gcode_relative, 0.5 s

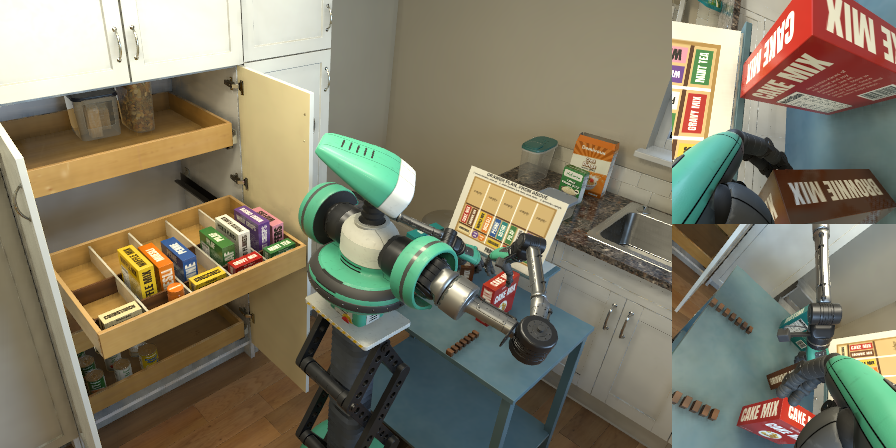R 390 -211 1142, 21 -4 -98, 16 99 -1, 58, tips 15 10 124, 23 83 125, 6 83 125, -10 40 66, -22 39 59. L 608 50 939, 35 34 -87, -69 73 1, 47, tips 16 -17 124, 24 -78 125, 7 -79 125, -10 -43 56, -22 -42 51. Base. Camera -955 -941 2153, 57 65 -50, 77 -64 4

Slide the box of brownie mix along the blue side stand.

T1 G91 G1 X0.0 Y0.0 Z0.0 A0.0 B0.0 C0.0 S58.4
T2 G91 G1 X-17.9 Y-13.4 Z-0.3 A0.0 B-0.1 C9.1 S32.0
